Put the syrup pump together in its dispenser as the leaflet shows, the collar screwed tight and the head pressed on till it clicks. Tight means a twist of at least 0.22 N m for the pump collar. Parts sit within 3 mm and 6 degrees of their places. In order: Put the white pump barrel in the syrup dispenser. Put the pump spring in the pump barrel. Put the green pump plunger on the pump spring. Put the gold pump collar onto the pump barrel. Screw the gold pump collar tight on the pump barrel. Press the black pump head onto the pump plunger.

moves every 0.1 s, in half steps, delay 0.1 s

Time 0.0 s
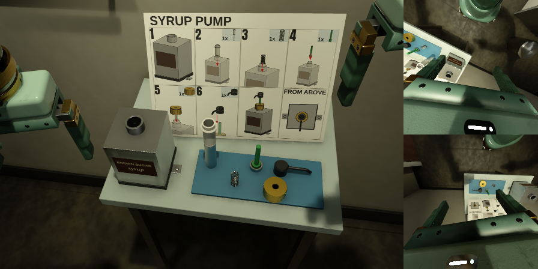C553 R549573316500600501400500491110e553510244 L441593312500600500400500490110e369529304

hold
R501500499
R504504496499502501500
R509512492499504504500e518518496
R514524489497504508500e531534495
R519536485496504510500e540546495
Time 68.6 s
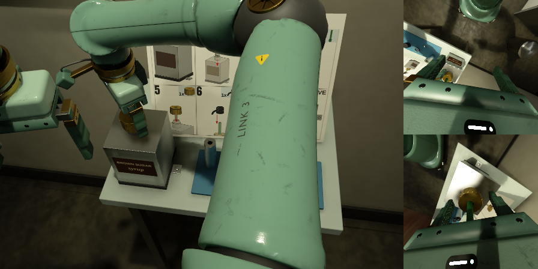C553 R457631359501600500440500580080e516555322 L441592312500600500400500490110e369529304

R500498500500432500500
R500500500500428500500
R501500499500428500500
R500500497500428500500
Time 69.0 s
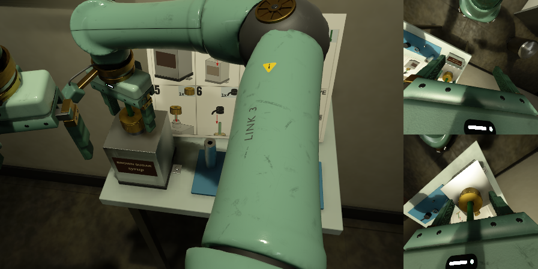C553 R457631359500600500406500534080e517559323 L441592312500600500400500490110e369529304

R499498499500430500500
R500498500500428500500
R500498500500428500500
R501500499500428500500
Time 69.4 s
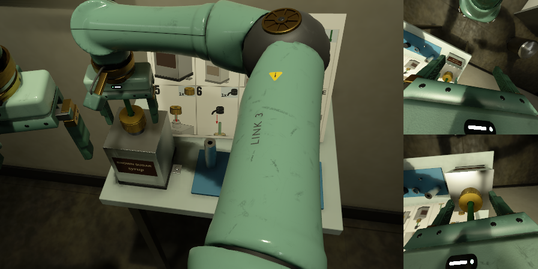C553 R457631360500600500401500487080e518563323 L441592312500600500400500490110e369529304

R501500499500430500500
R500500497500428500500
R499500499500428500500
R500500500500428500500
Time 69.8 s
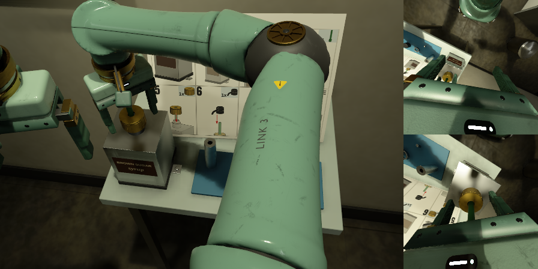C553 R457631359500600500421500438080e519567322 L441592312500600500400500490110e369529304

R500500500501428499500
R501498499503428500500
R499498499500426500500
R500500500500428500500
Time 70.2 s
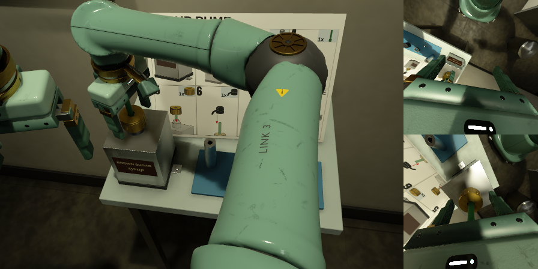C553 R457631359499600501464501407080e519571322 L441592312500600500400500490110e369529304

R499500499500428500500
R500498500500430500500
R499498499500428500500
R500500500500428500500
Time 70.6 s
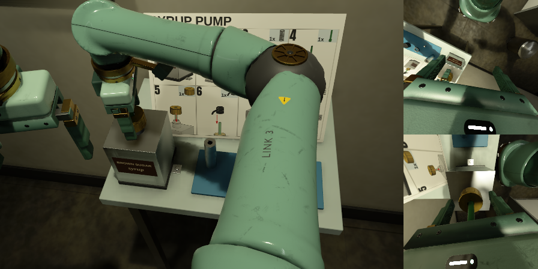C553 R457631359499600500517500402080e519574322 L441592312500600500400500490110e369529304

R500500500500428500500
R499500499500430500500
R500500497500430500500
R499500499500428500500
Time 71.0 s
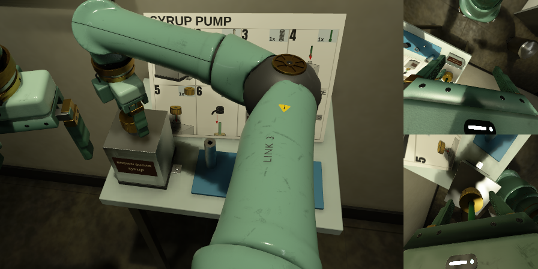C553 R456631359499600499565500424080e519578322 L441592312500600500400500490110e369529304

R500500500501428501500
R501500499501428501500
R501498499500428500500
R501500499501428499500
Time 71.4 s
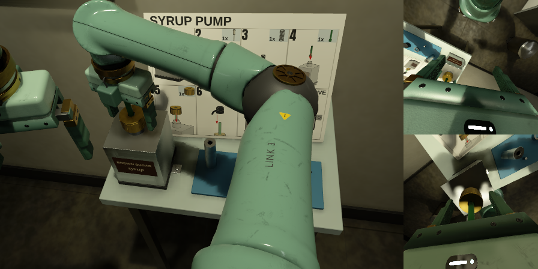C553 R457631359499600499595501469080e518581321 L441592312500600500400500490110e369529304

R500500500501428499500
R499498499500428500500
R499498499500428500500
R500500497500428500500
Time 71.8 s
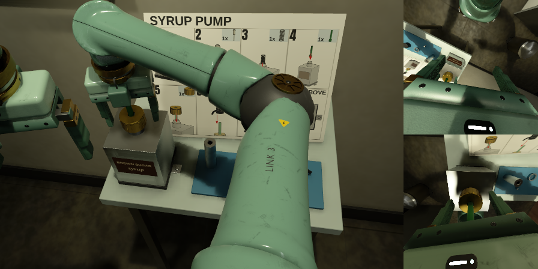C553 R457631359500600499598500522080e517584321 L441592312500600500400500490110e369529304

R501500499500428500500
R500498500500428500500
R500498500500428500500
R500500500500428500500
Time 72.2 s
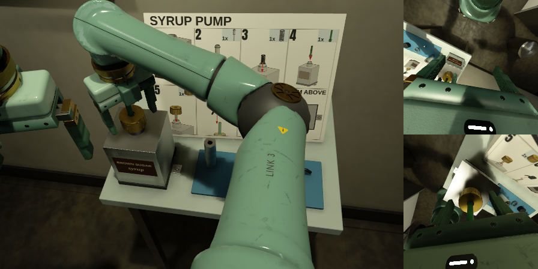C553 R457631359500600499572500569080e517588320 L441592312500600500400500490110e369529304

R499500499500430500500
R499500499500436500500
R499498499500444500500
R500498497500454500500
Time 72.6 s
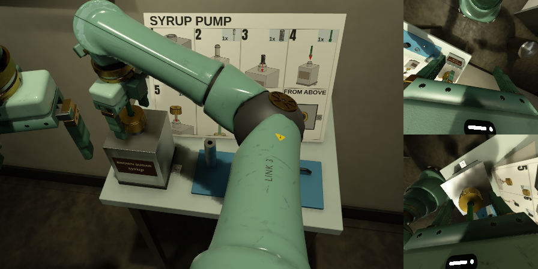C553 R457631359501600499530501595080e515590319 L441592312500600500400500490110e369529304

R501500499500464500500
R500500500500474500500
R500498500500482500500
R501498499
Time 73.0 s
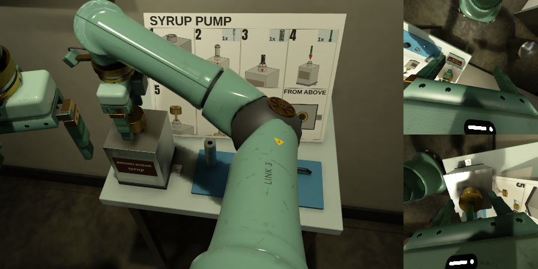C553 R457631359501600499506501600080e515592319 L441592312500600500400500490110e369529304

hold
hold
hold
R500500500500500500494
hold
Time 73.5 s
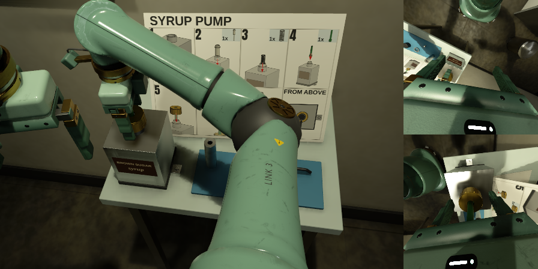C553 R457631359501600499503501600079e515592319 L441593312500600500400500490110e369529304

hold
R499498499500500500494
hold
R500498500500500500494
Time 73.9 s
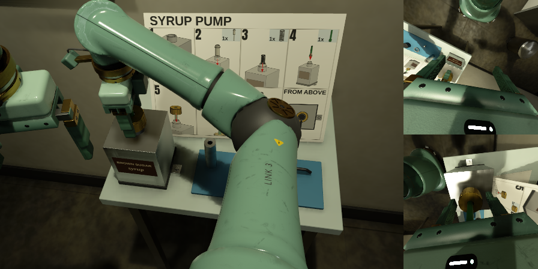C553 R457631359501600499503501600068e515592319 L441592312500600500400500490110e369529304

hold
R501500499500500500494
R500500497
R499498499500500500494
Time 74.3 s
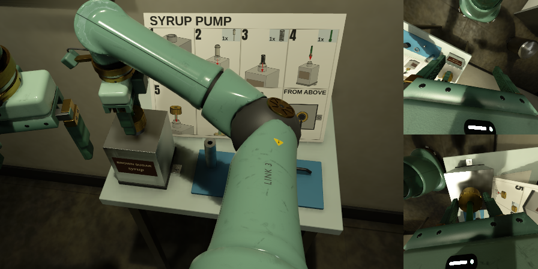C553 R457631359501600499503501600056e515592319 L441593312500600500400500490110e369529304

hold
R500500500500500500494
R501500499
hold
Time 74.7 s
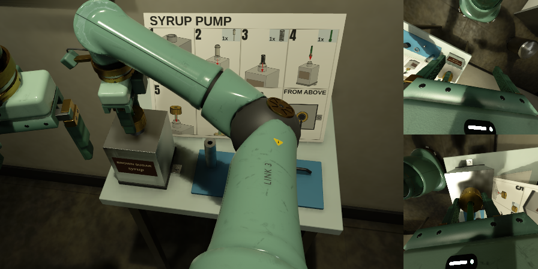C553 R457631359501600499503501600049e515592319 L441592312500600500400500490110e369529304

hold
R501500499501500499494
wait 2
R500500500501510501500
R500500500501522501500
R500500500500530500500
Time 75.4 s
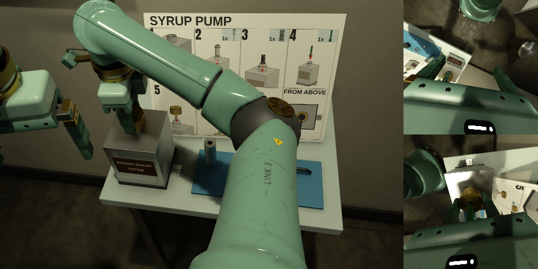C553 R457631359500600499511501599049e515591319 L441592312500600500400500490110e369529304

R500500500500534500500
R500500500500534500500
R500500500500536500500
R501500499500536500500
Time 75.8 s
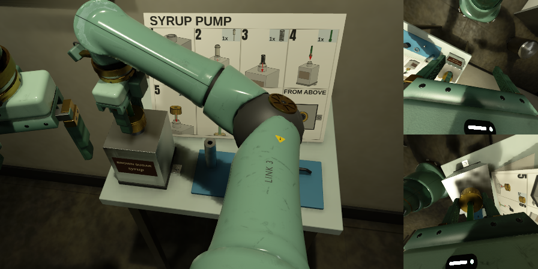C553 R457631359500600499533501594049e516590319 L441592312500600500400500490110e369529304

R501500499500534500500
R501500499500534500500
R501500499500536500500
R501500499500536500500
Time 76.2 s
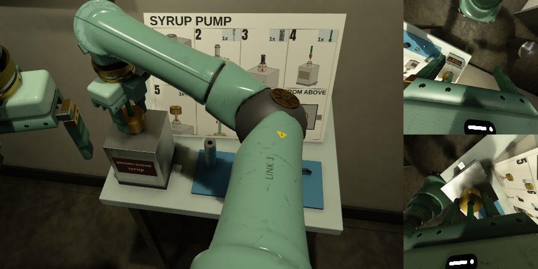C553 R457631359500600499557501582049e517588320 L441593312500600500400500490110e369529304

R501500499500534500500
R501500499500534500500
R501500499500536500500
R501500499500536500500
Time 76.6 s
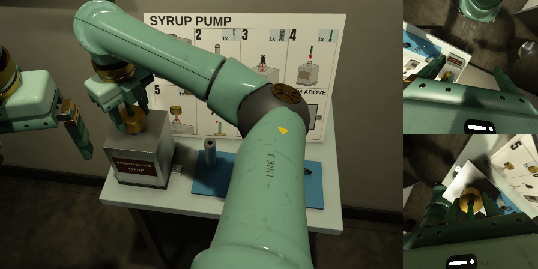C553 R457631359500600499576501565049e517586320 L441593312500600500400500490110e369529304

R501500499500536500500
R501500499500534500500
R501502499500534500500
R501502499499536499500
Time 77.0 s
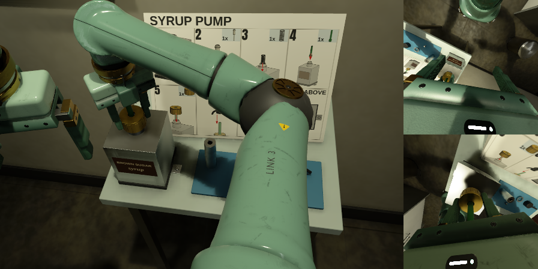C553 R457631359499600499591501542049e518584320 L441592312500600500400500490110e369529304

R501502499499536499500e500500500
R501502499500536500500
R501502499500536500500
R501502499500536500500
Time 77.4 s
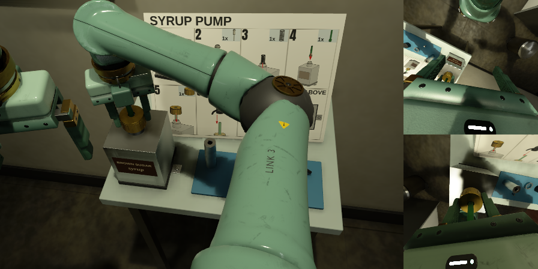C553 R457631359499600499599501517049e518583321 L441593312500600500400500490110e369529304

R501502499500534500500
R501500499500534500500
R501500499500536500500
R501500499500536500500
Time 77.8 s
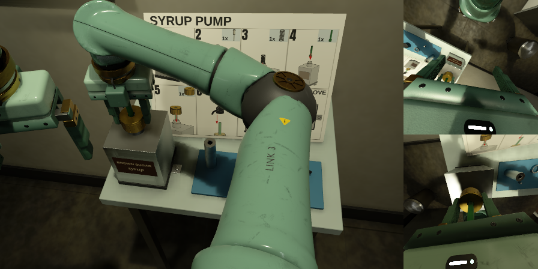C553 R457631359499600499599501490049e518582321 L441593312500600500400500490110e369529304

R501500499500534500500
R501500499500530500500
R501500499500524500500
R501500499500514500500
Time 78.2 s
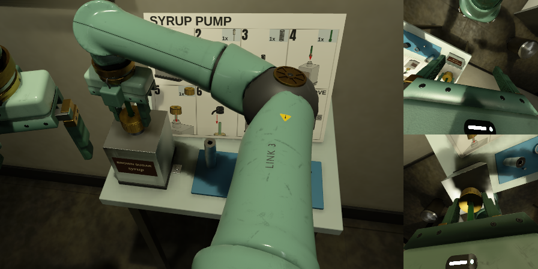C553 R457631359499600500594501467049e519580321 L441592312500600500400500490110e369529304

hold
hold
R501500499500510500500
R501500499500522500500
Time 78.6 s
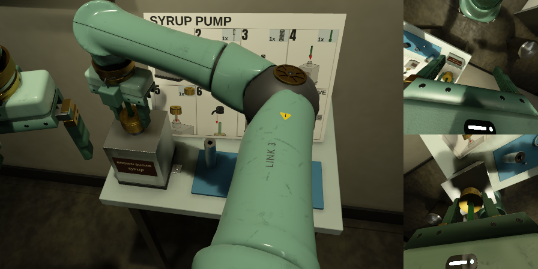C553 R457631359499600500593501462049e519580321 L441592312500600500400500490110e369529304

R501500499500530500500
R501500499500534500500
R499500499500534500500
R499500499500536500500
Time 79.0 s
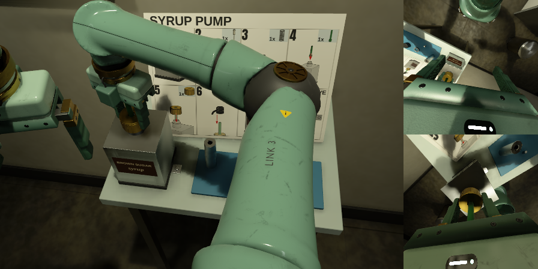C553 R457631359499600500582501442049e519578321 L441593312500600500400500490110e369529304

R499500499500536500500
R499500499500536500500
R499500499500536500500
R500500500500534500500
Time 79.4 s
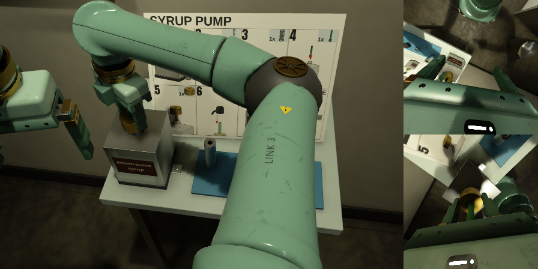C553 R457631359499600500561501420049e519577322 L441592312500600500400500490110e369529304

R500502500500536500500
R499502499500536500500
R500502500500536500500
R500502500500534500500
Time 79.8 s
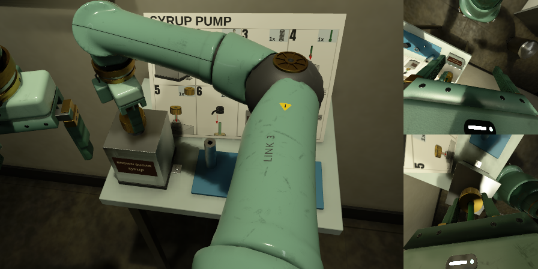C553 R457631359499600500541501409049e519575322 L441592312500600500400500490110e369529304

R500502500500536500500
R500502500500536500500
R500502500500534500500
R500502500500536500500
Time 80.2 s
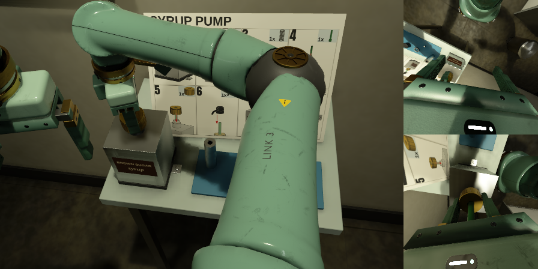C553 R457631359499600501515501401049e519573322 L441592312500600500400500490110e369529304

R500502500500536500500
R500502500500534500500
R500502500500536500500
R500502500500536500500
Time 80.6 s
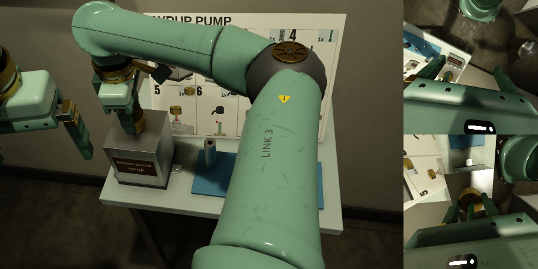C553 R457631359499600501489501401049e519571322 L441592312500600500400500490110e369529304

R500502500500534500500
R500502500500536500500
R500502500500536500500
R499502501500536500500
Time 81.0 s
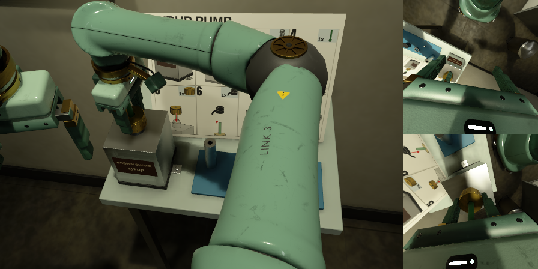C553 R457631359500600501460501409049e519570322 L441592312500600500400500490110e369529304

R500502500500534500500
R500502500500534500500
R500502500500530500500
R500502500500526500500
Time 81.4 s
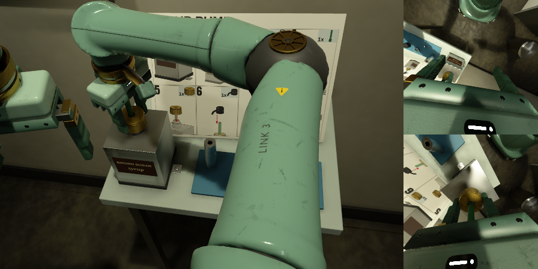C553 R457631359500600501440501420049e519568322 L441592312500600500400500490110e369529304

R499502501500516500500
hold
hold
R500502500500510500500
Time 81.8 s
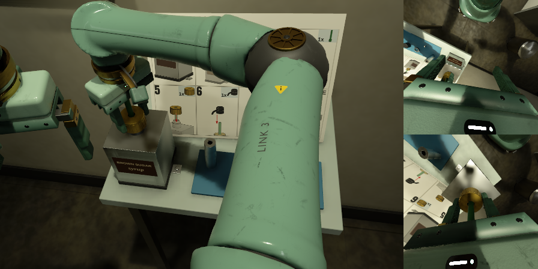C553 R457631359500600501433501426049e519568322 L441592312500600500400500490110e369529304

R499502499500520500500
R499502499500528500500
R499502499500534500500
R499502499500536500500
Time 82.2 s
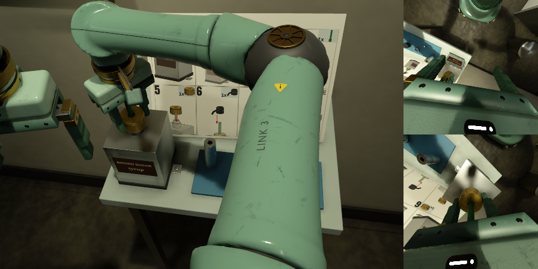C553 R457631359500600501421501438049e519566323 L441592312500600500400500490110e369529304

R497502500500536500500
R499502501500536500500
R499502501500536500500
R500502500500536500500
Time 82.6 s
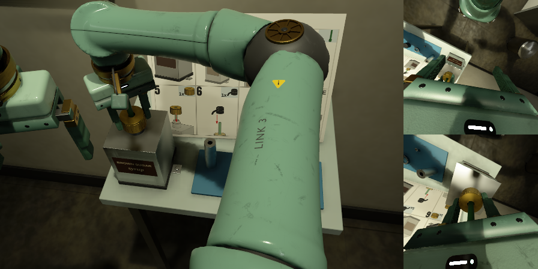C553 R457631359500600501408501462049e518565323 L441592312500600500400500490110e369529304

R500502500500536500500
R500502500500536500500
R500502500500536500500
R500502500500536500500
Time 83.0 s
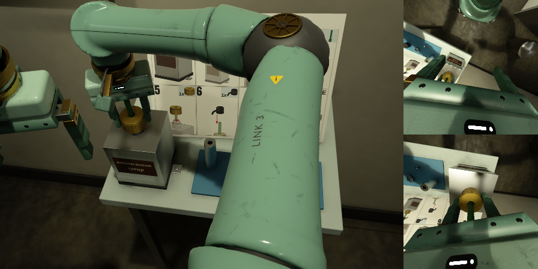C553 R457631359501600501401501488049e518563323 L441592312500600500400500490110e369529304

R500502500500536500500
R500502500500536500500
R500502500500536500500
R500502500500536500500
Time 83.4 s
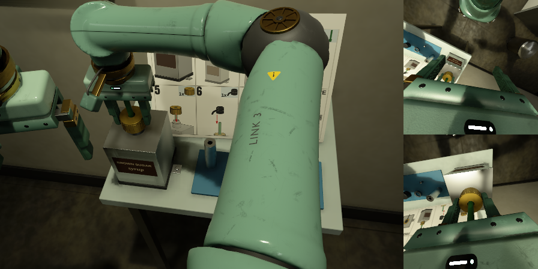C553 R457632359501600500401501515049e517561323 L441592312500600500400500490110e369529304

R500502500500536500500
R500502500500536500500
R500502500500536500500
R500502500500536500500
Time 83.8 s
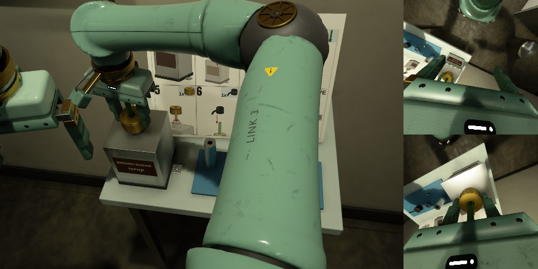C553 R457632359501600500409501541049e517559323 L441592312500600500400500490110e369529304

R500502500500536500500
R501502499500536500500
R501502499500536500500
R500502500500536500500
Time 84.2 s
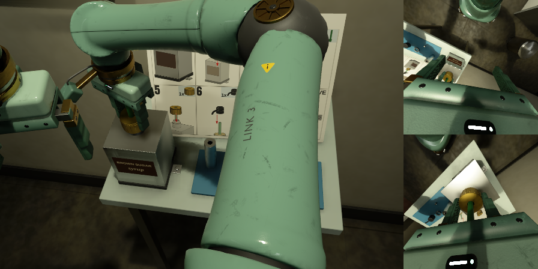C553 R457632359501600500425501567049e516557323 L441592312500600500400500490110e369529304

R500502500500536500500
R500502500500536500500
R500502500500536500500
R500502500500536500500
